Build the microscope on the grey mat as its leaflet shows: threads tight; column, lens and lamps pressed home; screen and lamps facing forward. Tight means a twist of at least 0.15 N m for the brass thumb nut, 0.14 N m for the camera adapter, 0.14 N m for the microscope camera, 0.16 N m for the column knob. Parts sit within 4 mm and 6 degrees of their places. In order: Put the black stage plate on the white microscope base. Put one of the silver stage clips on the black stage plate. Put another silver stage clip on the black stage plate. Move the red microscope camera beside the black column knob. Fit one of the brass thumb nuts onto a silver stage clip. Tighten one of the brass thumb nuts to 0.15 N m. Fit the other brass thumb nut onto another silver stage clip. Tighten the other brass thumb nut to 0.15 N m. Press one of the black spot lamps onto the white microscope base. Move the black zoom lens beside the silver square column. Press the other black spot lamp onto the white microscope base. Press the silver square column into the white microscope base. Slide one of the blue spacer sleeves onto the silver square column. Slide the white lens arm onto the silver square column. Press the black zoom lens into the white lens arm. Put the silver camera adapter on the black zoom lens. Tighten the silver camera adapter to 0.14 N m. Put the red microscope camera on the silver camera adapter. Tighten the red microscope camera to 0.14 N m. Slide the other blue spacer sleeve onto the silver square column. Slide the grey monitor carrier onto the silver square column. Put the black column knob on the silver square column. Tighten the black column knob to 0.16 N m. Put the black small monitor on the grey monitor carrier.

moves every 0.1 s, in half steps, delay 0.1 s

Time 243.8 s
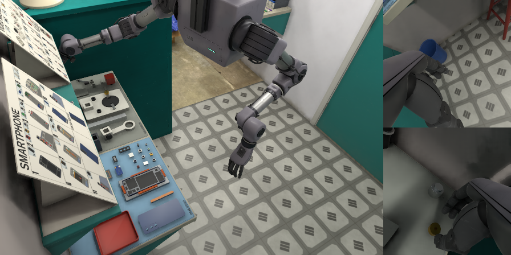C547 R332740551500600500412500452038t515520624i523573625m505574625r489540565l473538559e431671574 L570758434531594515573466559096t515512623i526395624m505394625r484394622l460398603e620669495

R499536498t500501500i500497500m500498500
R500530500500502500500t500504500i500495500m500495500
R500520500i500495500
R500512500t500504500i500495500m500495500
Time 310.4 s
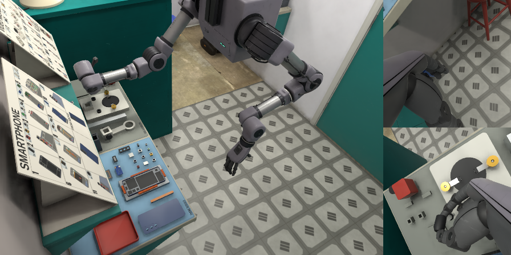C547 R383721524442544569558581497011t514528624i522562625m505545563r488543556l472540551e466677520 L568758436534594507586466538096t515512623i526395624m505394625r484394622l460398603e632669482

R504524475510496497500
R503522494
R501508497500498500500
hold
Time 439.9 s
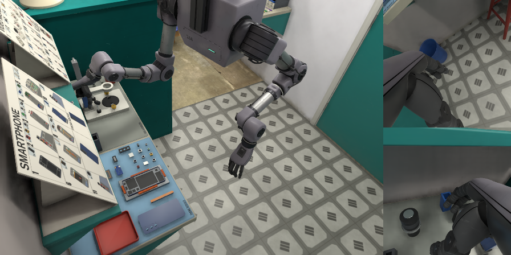C547 R387711475497590456401504515066t515506625i524587625m505587625r489540566l473538559e475702534 L570758434531594515573466559096t515512623i526395624m505394625r484394622l460398603e620669495

hold
hold
R497494490498498501500
R493492476497496502500
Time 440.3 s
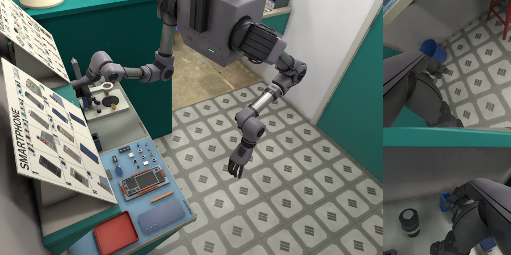C547 R387711474497590456401504515066t515506625i524587625m505587625r489540566l473538559e474702534 L570758434531594515573466559096t515512623i526395624m505394625r484394622l460398603e620669495

R488512459494492506500
R482534444492490507500
R473532437493488504500
R467522434495488503500
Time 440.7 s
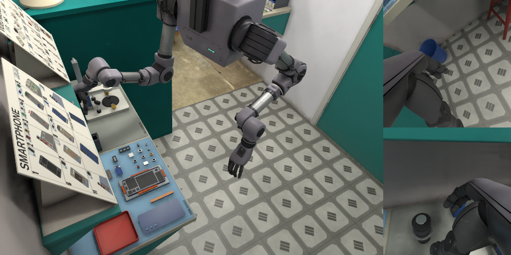C547 R383715463497587451400501507066t515506625i524587625m505587625r489540566l473538559e473701527 L570758434531594515573466559096t515512623i526395624m505394625r484394622l460398603e620669495

R474520450498492504500
R490524474498496501500
R497518490500498500500
R499506498
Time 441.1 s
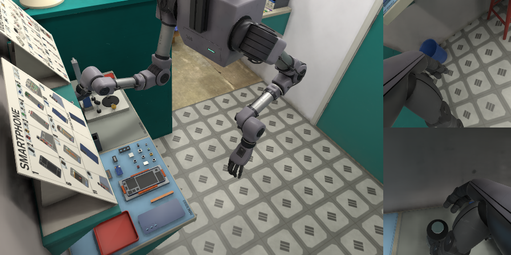C547 R379720456499587450400500503066t515506625i524587625m505587625r489540566l473538559e471700522 L570758434531594515573466559096t515512623i526395624m505394625r484394622l460398603e620669495

hold
hold
hold
hold
hold
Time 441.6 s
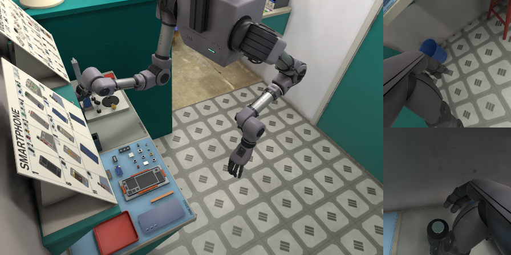C547 R379720456499587450400500503066t515506625i524587625m505587625r489540566l473538559e471700522 L569758434531594515573466559096t515512623i526395624m505394625r484394622l460398603e620669495

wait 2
R501520495
R501538490
R500542488
R499534491498500501500i500498500m500498500
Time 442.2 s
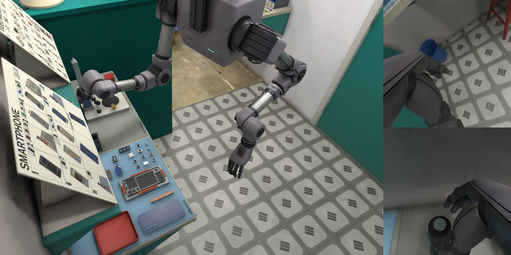C547 R379725454499587450400500503066t515506625i524587625m505587625r489540566l473538559e472700522 L569758434531594515573466559096t515512623i526395624m505394625r484394622l460398603e620669495

R498528492t500504500i500495500m500495500
R500524496
Ri500495500m500495500
Rt500503500i500495500m500495500
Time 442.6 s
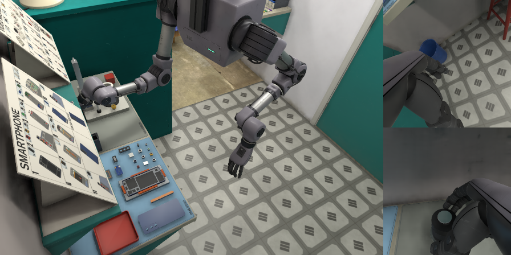C547 R379731453499587450400500503059t515509625i524583625m505583625r489540566l473538559e472700522 L569758434531594515573466559096t515512623i526395624m505394625r484394622l460398603e620669495

R500500500t500503500i500495500m500495500
Rt500503500i500495500m500495500
Rt500504500i500495500m500495500
Rt500504500i500495500m500495500
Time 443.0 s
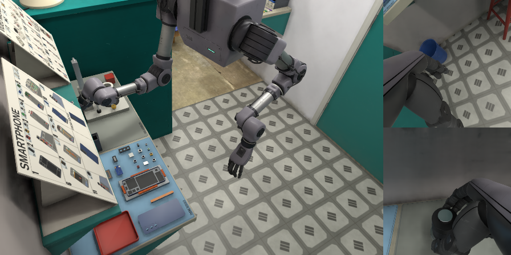C547 R379731453498586450400500503050t515512625i523577625m505577625r489540566l473538559e472700521 L569758434531594515573466559096t515512623i526395624m505394625r484394622l460398603e620669495

Rt500504500i500495500m500495500
Rt500505500i500495500m500494500
Rt500505500i499495500m500500499
Rt500501500i500499500m500499500
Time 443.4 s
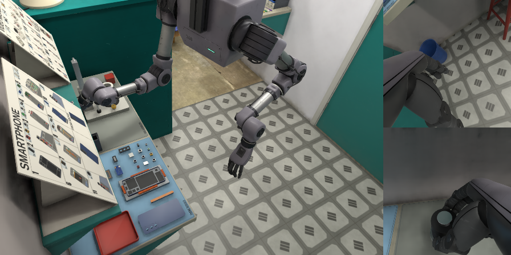C547 R379731453498586450400500503040t515517625i523572626m505572626r489540566l473538559e472700521 L569758434531594515573466559096t515512623i526395624m505394625r484394622l460398603e620669495

Rt501512498i500494499m500494498r500500499l500500499
R500500500t502523494i499488497m500488496r500500497l500500497
Rt502527492i499486496m500486495
Rt502528492i499484496m500485495r500500497
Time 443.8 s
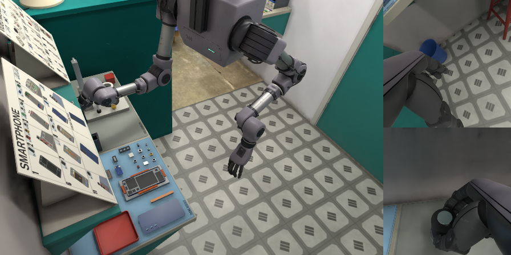C547 R379731453498587450400500503037t515519624i523571625m505571625r489540563l473538557e472700521 L569758434531594515573466559096t515512623i526395624m505394625r484394622l460398603e620669495

Rm500485495r500500497l500500498
Rt503528492i499484496l500500498
R500494500t503530492m500484495r500500497l500500498
R502474503500502500500t503530491r500501497l500501498
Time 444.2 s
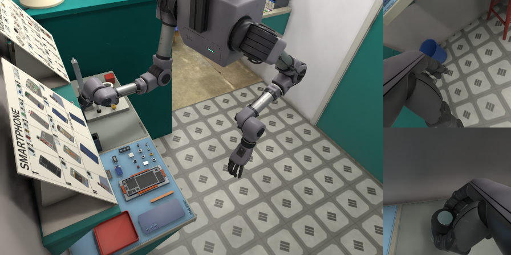C547 R379730453499587450400500503037t515519624i523570625m505571625r489540560l473538555e472700521 L569758434531594515573466559096t515512623i526395624m505394625r484394622l460398603e620669495

R507454512500504500500t503531491i499483496l500501498
R525452543500516500500t504532490i499483495r500501498l500501498
R546460575502530499500
R554466591499536498500m500484494r500501498l500501498
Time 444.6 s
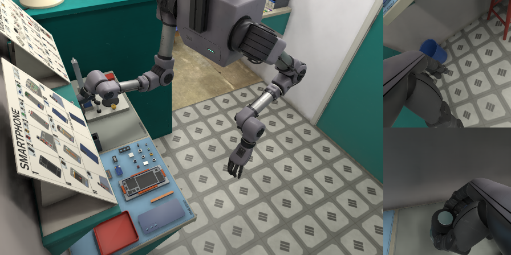C547 R384721462492587451401500516036t515519624i523570625m505571625r488541557l473539552e479702525 L569758434531594516573466559096t515512623i526395624m505394625r484394622l460398603e620669495

R551464588496538498500
R542454582496538498500
R537444576496538498500
R531438570498538497500
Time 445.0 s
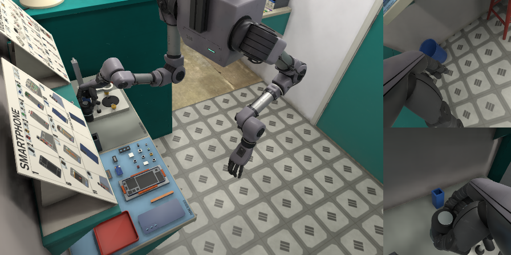C547 R394711481480585452410502543036t515519624i523570625m505571625r488542556l472540551e491703531 L570758434531594516573466559096t515512623i526395624m505394625r484394622l460398603e620669495

R526434570498540497500
R524442574500538496500
R523448581500538496500
R525454587501540497500
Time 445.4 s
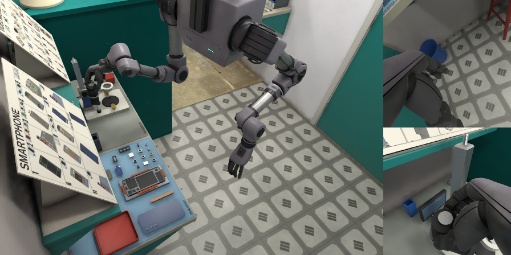C547 R399698498469585459426505567036t515519624i523570625m505571625r488542556l472540551e492703532 L569758434531594516573466559096t515512623i526395624m505394625r484394622l460398603e620669495

R526464589503540498500
R528474590504538500500
R531484586504536502500
R521508557503526501500
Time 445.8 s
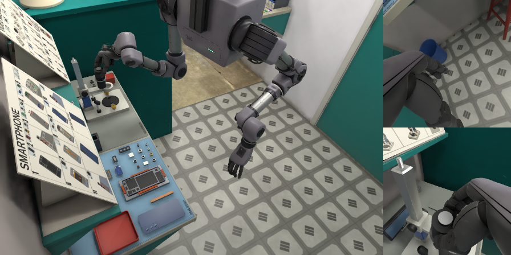C547 R405693517458586470448504585036t515519624i523570625m505571625r488542556l472540551e492703542 L569758434531594516573466559096t515512623i526395624m505394625r484394622l460398603e620669495

R509528527
R502524508502504499500
hold
R500500500
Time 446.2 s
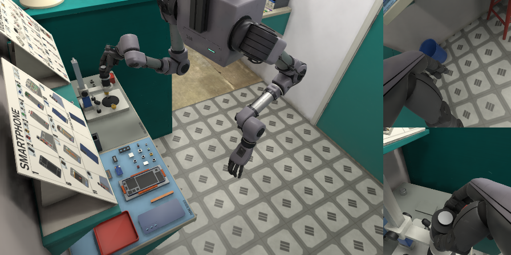C547 R406697521457586473453503588036t515519624i523570625m505570625r488542556l472540551e495702547 L570758434531594516573466559096t515512623i526395624m505394625r484394622l460398603e620669495

hold
hold
R500500500502500499500
R500502500502500496500
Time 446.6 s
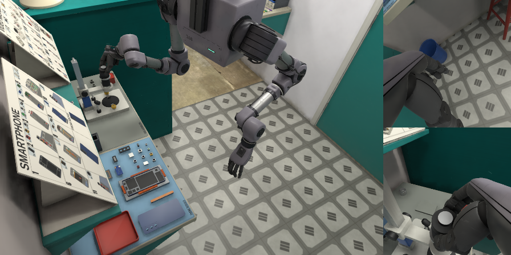C547 R406697521457587474453503588036t515519624i523570625m505570625r488542556l472540551e495702547 L569758434531594515573466559096t515512623i526395624m505394625r484394622l460398603e620669495

R498504501502500496500
hold
R500500500
hold
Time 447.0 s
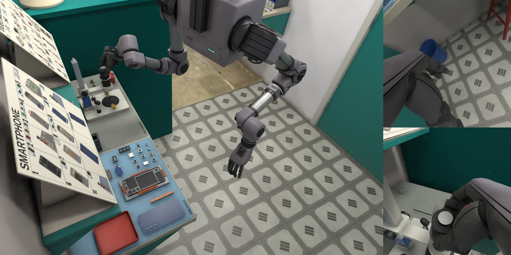C547 R406698521459588475453503588036t515519624i523570625m505570625r488542556l472540551e494702547 L569758434531594515573466559096t515512623i526395624m505394625r484394622l460398603e620669495

hold
hold
hold
R502500499
R501502497
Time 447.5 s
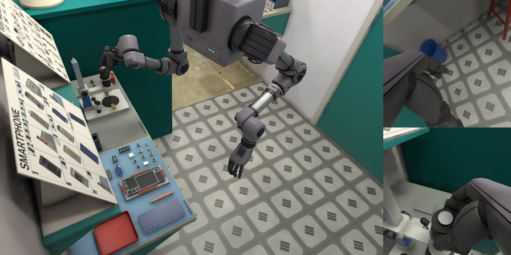C547 R406698521459587475453503588036t515519624i523570625m505570625r488542556l472540551e494702547 L569758434531594515573466559096t515512623i526395624m505394625r484394622l460398603e620669495

R501504497
R500506500
R501506502
R500506500t505532491r500501500l500501500
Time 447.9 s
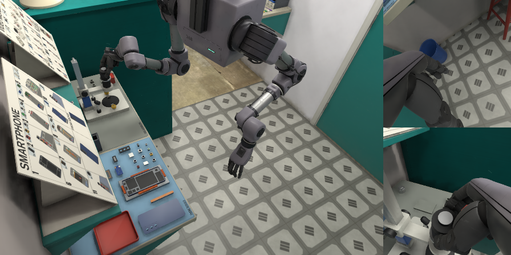C547 R407699521459587475453503588036t515519624i523570625m505571625r488542556l472540551e496702547 L569758434531594515573466559096t515512623i526395624m505394625r484394622l460398603e620669495

R500508500
R500510500
hold
hold
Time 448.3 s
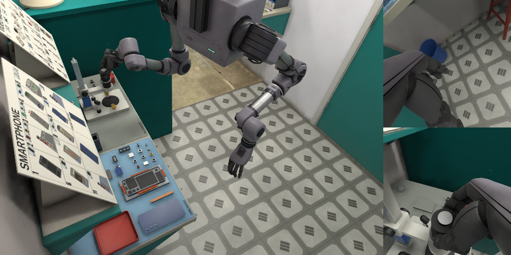C547 R406701521459588475453503588036t516519624i523570625m505570625r488543556l472541551e496702548 L569758434531594515573466559096t515512623i526395624m505394625r484394622l460398603e620669495

hold
R498526501497500499500
R498550501
R500536500
R499512498
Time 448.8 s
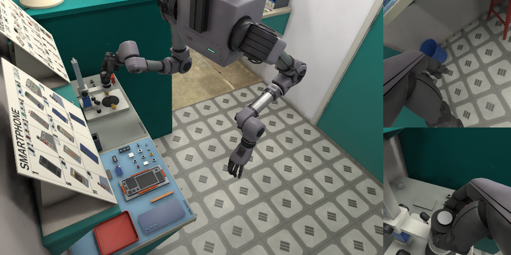C547 R406708521459588474453504588036t516519624i523570625m505570625r488543556l472541551e499701551 L570758434531594516573466559096t515512623i526395624m505394625r484394622l460398603e620669495

hold
hold
hold
R500498500
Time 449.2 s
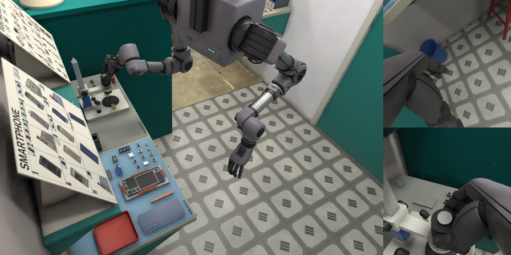C547 R406708521459587474453504588036t516519624i523570625m505570625r488543556l472541551e499701551 L570758434531594515573466559096t515512623i526395624m505394625r484394622l460398603e620669495

Rt502532490
R500502500
R500506500
R500506500
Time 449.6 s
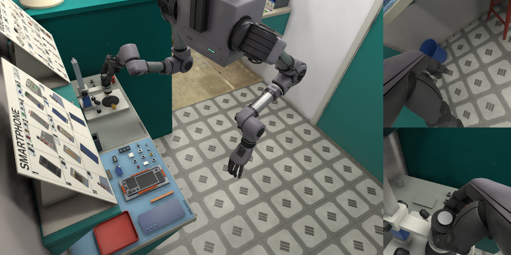C547 R406709521459587474453504588036t515519624i523570625m505570625r488543556l472541551e499701552 L569758434531594515573466559096t515512623i526395624m505394625r484394622l460398603e620669495

R500506500
R500506500
R500506500
R500506500
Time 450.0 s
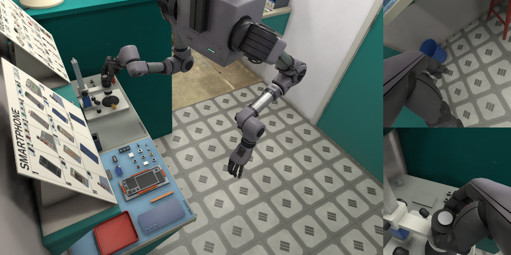C547 R406710521459587474453504588036t515519624i523570625m505570625r488543556l472541551e500701552 L569758434531594515573466559096t515512623i526395624m505394625r484394622l460398603e620669495

R500508500
hold
hold
R502500499
hold
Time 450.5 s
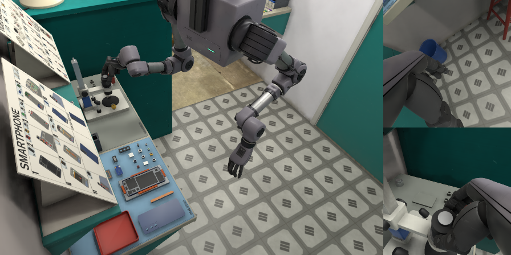C547 R406710521459587474453504588036t515519624i523570625m505570625r488543556l472541551e500701552 L569758434531594515573466559096t515512623i526395624m505394625r484394622l460398603e620669495

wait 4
R502500499t503523495i499488497m500489496
Rt501507499i500497499m500497499
Rt500499500i500501500m500501500
hold
Rt500499500
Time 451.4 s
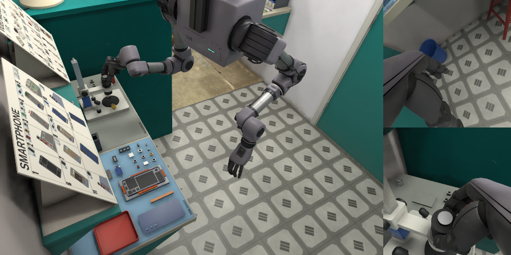C547 R406710521459587474453504588040t515518624i523572625m505572625r488543556l472541551e500701552 L569758434531594515573466559096t515512623i526395624m505394625r484394622l460398603e620669495

R502498499t500499500i500501500m500501500
R502496499t500497500i500503500m500503500
R503494501t500495500i501507500m500507500r500499503l500499503
R507486505t500493500i501511500m500510500r500498506l500499504
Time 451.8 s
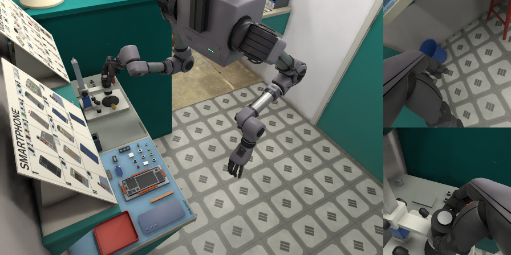C547 R407709521459587474453504588046t515515625i523576626m505575625r488543556l472540551e500701552 L569758434531594515573466559096t515512623i526395624m505394625r484394622l460398603e620669495

R511476507i501508500r500497507l500499504
R514470508t500497500r500498506l500499504
R514468508r500499504l500499504
R508482507r500500503l500499504
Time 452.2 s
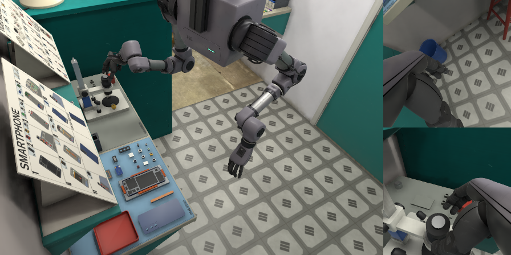C547 R409703522459587474453504588059t515510624i524584626m505583625r489540564l473539557e501701551 L569758434531594515573466559096t515512623i526395624m505394625r484394622l460398603e620669495

R504494502t500501500l500499503
hold
hold
R483486494502498499500t500502500i500499500m500498500
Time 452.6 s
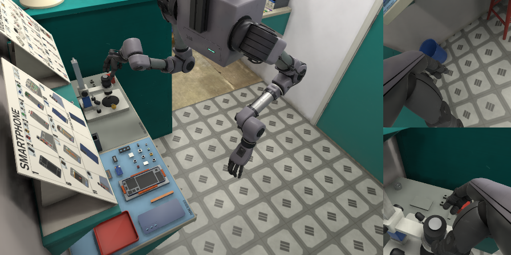C547 R410703523459587474453504588059t515510625i524584626m505583625r489540566l473538560e502701551 L569758434531594515573466559096t515512623i526395624m505394625r484394622l460398603e620669495

R460476491504494500500t500501500i500500499m500499500
R429482492506490503500t500507500i500496500m500496500r500500499l500500499
R410498501507486505500t500501500i500499500m500499500r500500501l500499500
R405516520508482507500t500501500i500499501m500499500r500500501
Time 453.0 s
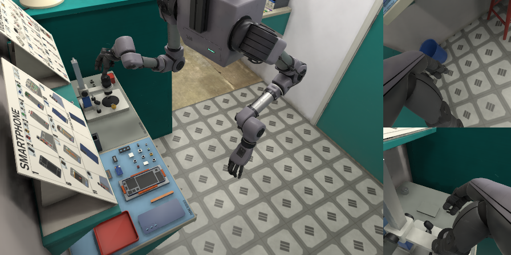C547 R396700521459588475447499585052t515514625i524581625m505581625r489540566l473538559e482700558 L569758434531594516573466559096t515512623i526395624m505394625r484394622l460398603e620669495

R410530536507480505500t501509499i500494500m500494499r500500499l500500499
R422550545504476500500t500501500i500498500m500499500r500500499l500501500
R430564543501474495500t500504500i500498500m500498500
R432570539499476491500t499496500i500502500m500502500r500500501l500500501
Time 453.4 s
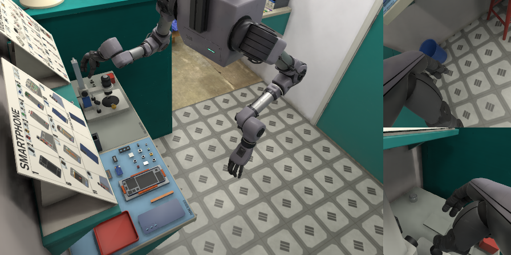C547 R378710530464589472433496574046t515517624i523578626m505578625r489540565l473538559e464683587 L569758434531594516573466559096t515512623i526395624m505394625r484394622l460398603e620669495

R428566535498480489500i500501500m500501500
R422556533498486492500t500497500
R413548534497490495500
R411538530497492499500
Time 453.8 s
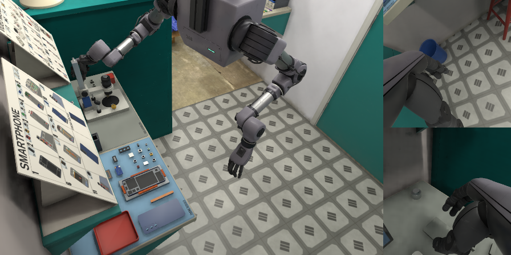C547 R361722537473590467425501566050t515515624i523579626m505579625r489540566l473538560e452673594 L569758434531594516573466559096t515512623i526395624m505394625r484394622l460398603e620669495

R408532528497494502500
R406532524498496504500
R406532522498496504500
R403536512497494506500
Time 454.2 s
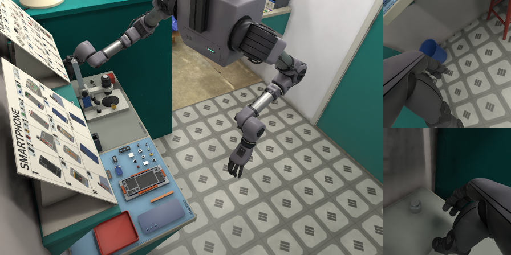C547 R340729542473589464422502563050t515514624i523579626m505579625r489540566l473538560e445677584 L569758434531594515573466559096t515512623i526395624m505394625r484394622l460398603e620669495

R406538501497492506500
R415546477497488506500
R427548457497486506500
R451542450498490504500
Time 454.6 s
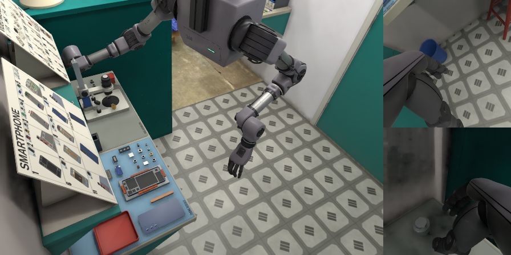C547 R321738539473587459417501556050t515514624i523579626m505579625r489540566l473538560e435681561 L569758434531594515573466559096t515512623i526395624m505394625r484394622l460398603e620669495

R476530458499494503500
R491518475501496502500
hold
R500502500
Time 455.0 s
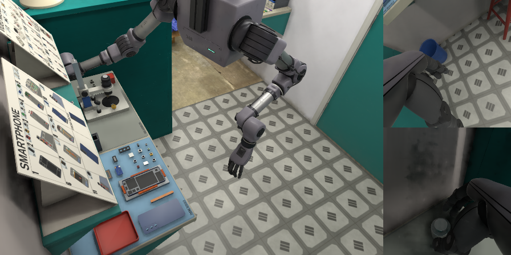C547 R318742533474587458415500553050t515514624i523579626m505579625r489540566l473538560e431681552 L569758434531594515573466559096t515512623i526395624m505394625r484394622l460398603e620669495

hold
R501502497
R500510496
R497518495
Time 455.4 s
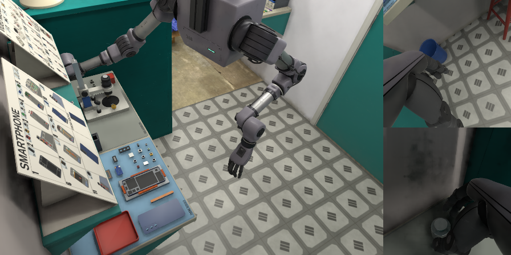C547 R318743533474587458415500553050t515514624i523579626m505579625r489540566l473538560e431681551 L569758434531594515573466559096t515512623i526395624m505394625r484394622l460398603e620669495

R499518494
R499516494t500502500i500498500m500498500
R498512497t500505500i500495500m500495500
R498508497t500505500
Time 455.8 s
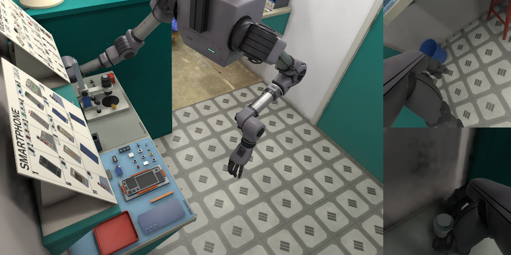C547 R318746532474587458415500553047t515516624i523578626m505577625r489540566l473538560e429681547 L569758434531594515573466559096t515512623i526395624m505394625r484394622l460398603e620669495

Rt500505500i499495500m500495500
Rt500504500i499494500m500495500
Rt500504500i499494500m500495500
Rt500504500i499494500m500495500
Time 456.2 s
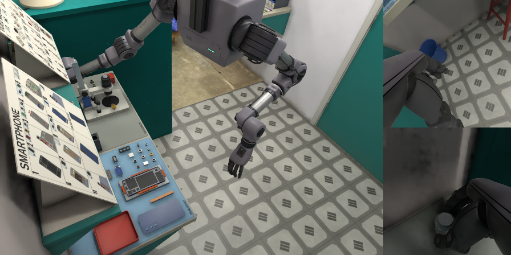C547 R318747531474587458415500553035t515521624i523571626m505571625r489540566l473538560e429681546 L569758434531594515573466559096t515512623i526395624m505394625r484394622l460398603e620669495

Rt500504500i499494500m500495500
Rt500500499i500498500m500499500
Rt500508499i500496499m500497499r500500499l500500499
Rt501517496i499492497m500494497r500500497l500500497
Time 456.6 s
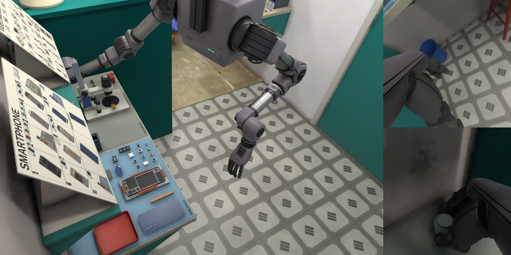C547 R318747531474587458415500553032t515522624i522568626m505569625r489540566l473538560e429681546 L569758434531594515573466559096t515512623i526395624m505394625r484394622l460398603e620669495

R499498503t502523494i499490497m500491497
R501482513502500499500i499490497m500491497r500500497
R507464528505500497500t502522494i499488497m500490497r500500497l500500498
R519454554512500497500l500500498
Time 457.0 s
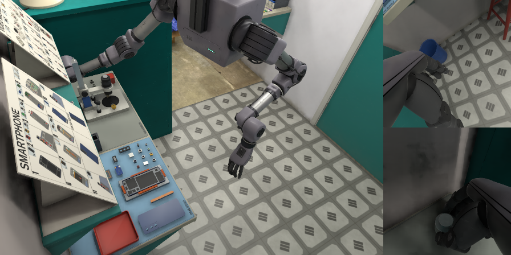C547 R318743534474588460415500553029t515524624i522567625m505568625r489540562l473538557e431681551 L569758434531594515573466559096t515512623i526395624m505394625r484394622l460398603e620669495

R536454574519500496500r500500497l500500498
R554456575526496492500t503521494r500500497l500500498
R570458561528492489500
R584466537527488487500r500501497l500501498
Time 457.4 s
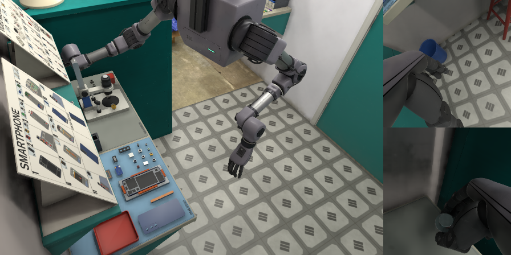C547 R330733550479595476414494551029t514524624i522567625m505568625r489540559l473538554e439678575 L569758434531594516573466559096t515512623i526395624m505394625r484394622l460398603e620669495

R595476517525484483500
R605484502524482482500
R604494493521480481500r500501499l500501498
R605500486518480478500
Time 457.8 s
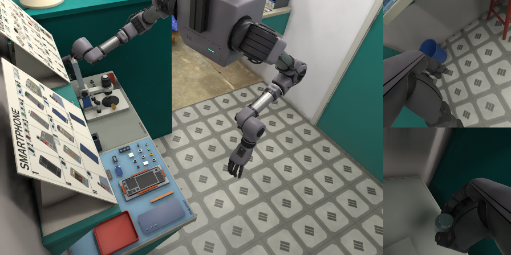C547 R352730552493599492408496539029t515524624i522567625m505568625r488541557l473539552e446668593 L569758434531594516573466559096t515512623i526395624m505394625r484394622l460398603e620669495

R604504484516482479500
R601508483513482479500r500501499l500501499
R603510482512480477500
R601508483509480476500
